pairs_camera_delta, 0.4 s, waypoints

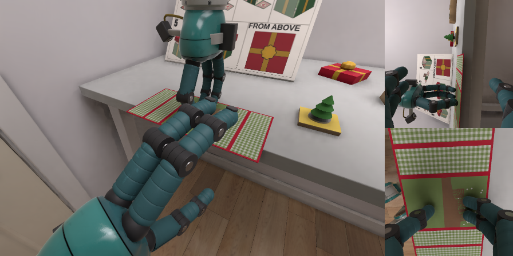R 16 -41 302, 0 79 62, 50 -54 68, 40, tips 0 -29 146, 12 28 147, -12 28 147. L 16 42 177, 70 -44 56, 0 79 62, 118, tips 0 68 146, 12 -67 147, -12 -67 147. Base. Head 8 38. Camera 171, 0 -79 -62

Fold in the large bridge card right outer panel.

R: position x=+1 y=+2 z=+2 rotation rx=-0.2 ry=+0.0 rz=+0.0 grip=+1 thumb thumb_x=+0 thumb_y=-2 thumb_z=+0 index index_x=+0 index_y=+0 index_z=+0 middle middle_x=+0 middle_y=+1 middle_z=+1 | L: position x=+14 y=+10 z=+8 rotation rx=+0.1 ry=-4.2 rz=-3.3 grip=-27 thumb thumb_x=+0 thumb_y=-12 thumb_z=+0 index index_x=+0 index_y=+17 index_z=+0 middle middle_x=+0 middle_y=+17 middle_z=+0 | base forward=+0 left=+0 turn_left=+0.0 | head pan=-0.1 tilt=-0.1
